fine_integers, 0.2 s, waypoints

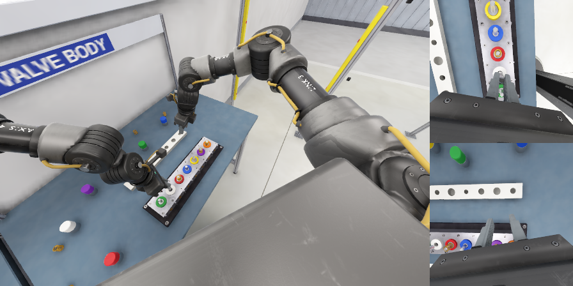R 609 -96 142, 19 20 -96, 71 -70 0, 33. L 380 50 125, 7 -27 -96, -96 -26 0, 10. Base. Camera 117 -32 651, 54 -26 -80, -43 -90 0
60860,-9558,14245,-27725,-11650,-3806,3343,38040,4994,12512,23453,-17927,3350,1040,0,0,0

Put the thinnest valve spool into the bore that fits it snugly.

60830,-9561,14226,-27727,-11646,-3811,3343,38059,4991,12097,23451,-17922,3357,41,25,-1,2
